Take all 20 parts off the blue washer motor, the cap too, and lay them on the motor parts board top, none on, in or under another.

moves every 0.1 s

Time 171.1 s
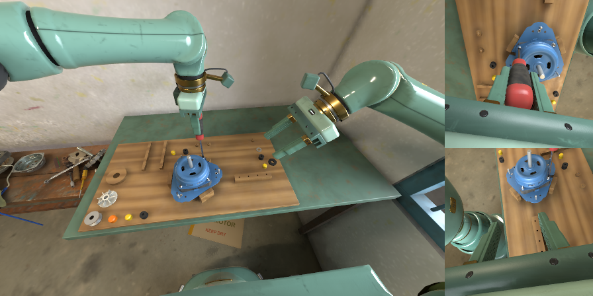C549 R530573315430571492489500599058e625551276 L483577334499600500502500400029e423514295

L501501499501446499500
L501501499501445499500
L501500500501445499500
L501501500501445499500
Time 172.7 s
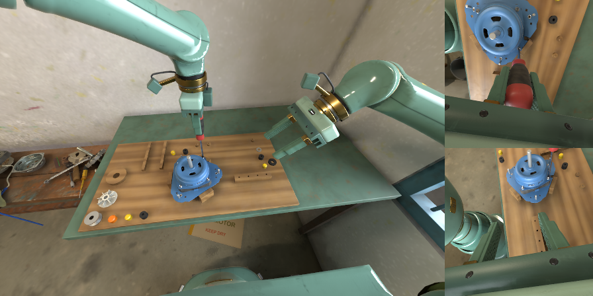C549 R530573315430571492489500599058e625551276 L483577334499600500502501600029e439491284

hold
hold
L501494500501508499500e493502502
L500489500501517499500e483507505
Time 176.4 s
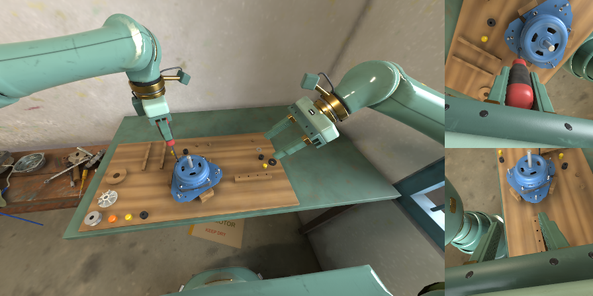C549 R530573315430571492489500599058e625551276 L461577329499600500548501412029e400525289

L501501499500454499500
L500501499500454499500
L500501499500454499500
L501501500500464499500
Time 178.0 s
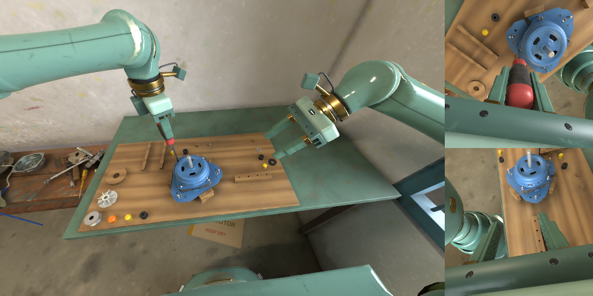C549 R530573315430571492489500599058e625551276 L460576329500600500551500414029e400524288

L500499500500546501500
L500500500500545500500
L500500500500535500500
L500500499500517500500
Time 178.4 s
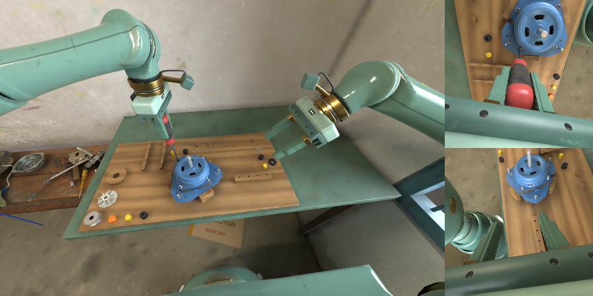C549 R530573315430571492489500599058e625551276 L461576329500600500491500400029e400530289

L500499499
hold
hold
L500501499
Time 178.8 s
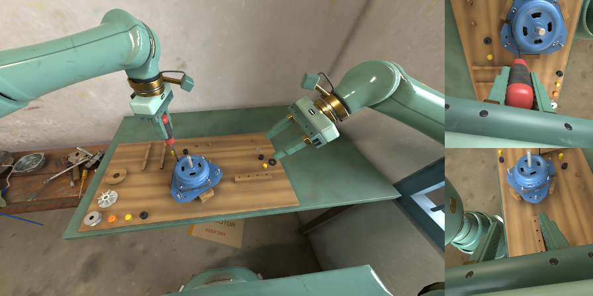C549 R530573315430571492489500599058e625551276 L460576329500600500487500401029e400530289

L501503498
L501505497
L501507498
L500507499500497500500
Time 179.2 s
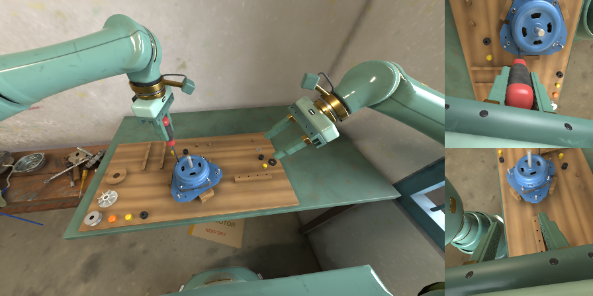C549 R530573315430571492489500599058e625551276 L461577329500600501487501401029e400531290

L500506500499490500500
L500504500499479500500
L500502500499465500500
L500502499500457499500
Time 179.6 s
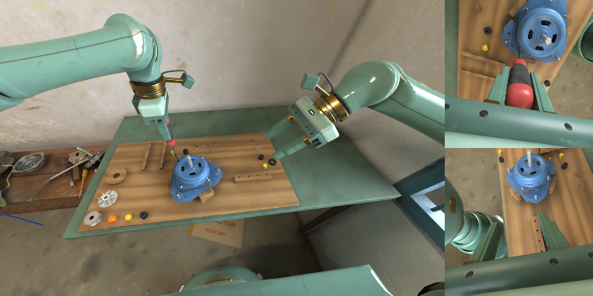C549 R530573315430571492489500599058e625551276 L461577329499600500525500403029e400527289

L500502499500455499500
L500501500500454499500
L501501500499454500500
L501501500500454500500
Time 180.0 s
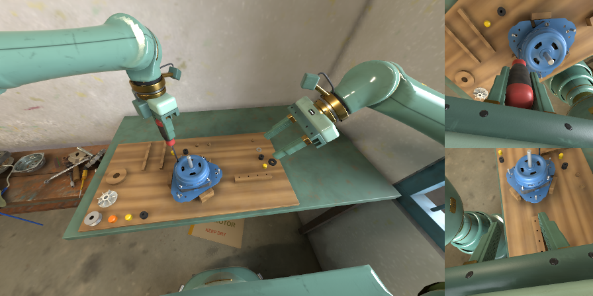C549 R530573315430571492489500599058e625551276 L461577329499600500580501440029e401521288

L500501499500454499500
L500502499500464499500
L500502500500482500500
hold
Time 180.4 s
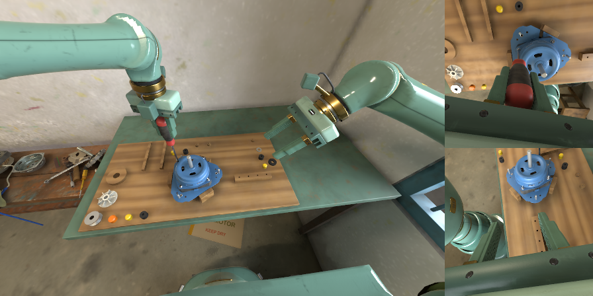C549 R530573315430571492489500599058e625551276 L461577329499600500597501478029e402515287

hold
hold
L500497500500507499500
L500495499500517499500
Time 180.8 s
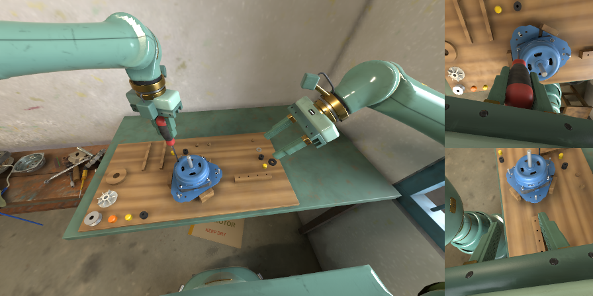C549 R530573315430571492489500599058e625551276 L461576329500600500597500474029e402516287

L500495499500534500500
L500498499500549500500
L500499500500556500500
L500500500500557501500
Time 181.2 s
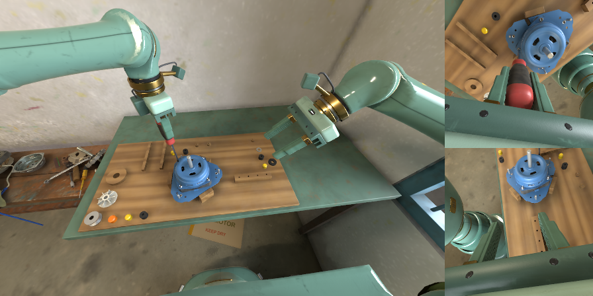C549 R530573315430571492489500599058e625551276 L461575329500600500553500415029e400522288

L500499500500557501500
L500499500500557500500
L500500500500558500500
L500500500500557500500
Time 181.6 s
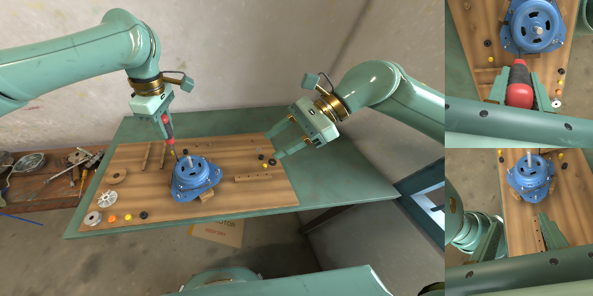C549 R530573315430571492489500599058e625551276 L461575329500600500471500404029e400530289

L500500499500557501500e503522504
L501500499500558501500
L501500499500558500500
L500499499500558500500
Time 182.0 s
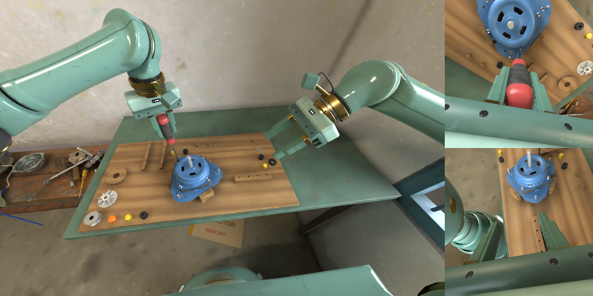C549 R530573315430571492489500599058e625551276 L461575329500600500408500460029e401538291

L499499499500558500500
L500500499500557500500e502506501
L501500499500557500500e500499500
L500499499500558500500e500498500
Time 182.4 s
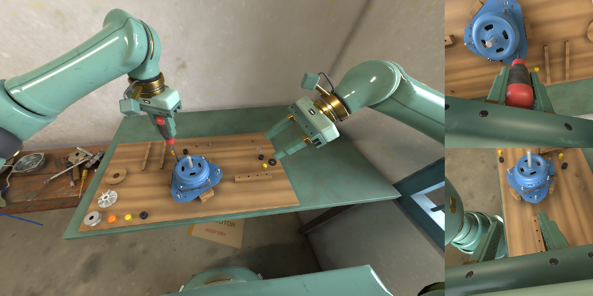C549 R530573315430571492489500599058e625551276 L461575329500600500406500533029e402542291

L500499498500557500500e500500500
L499500499500557500500e500500500
L499500499500557500500e498499499
L499499499500558500500
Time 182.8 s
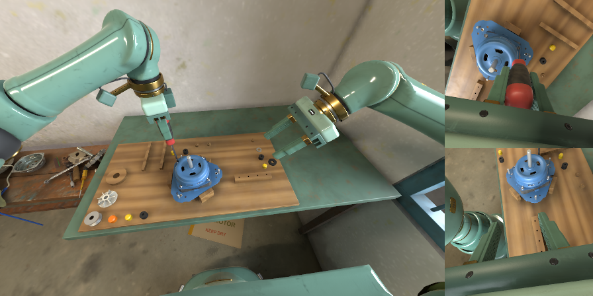C549 R530573315430571492489500599058e625551276 L461575328500600500472500596029e402542291

L500499499500558501500
L500500499500554501500
L500500499500533500500
L500499500500512500500
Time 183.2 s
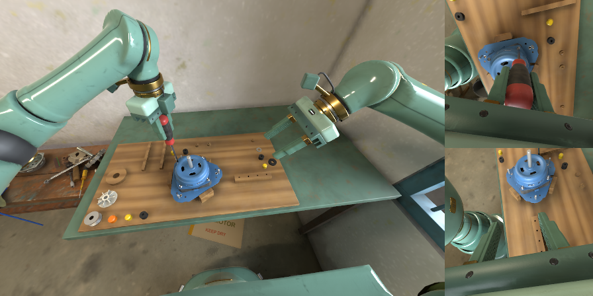C549 R530573315430571492489500599058e625551276 L460575328500600500532500595029e403547291

hold
hold
hold
L500501499500500500500
L501502500
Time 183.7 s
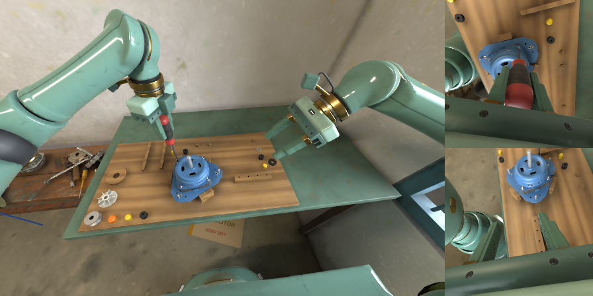C549 R530573315430571492489500599058e625551276 L461575328500600500534500594029e404548292

L501505500
L501506500500499500500
L500503499500493500500
L500502500500484500500
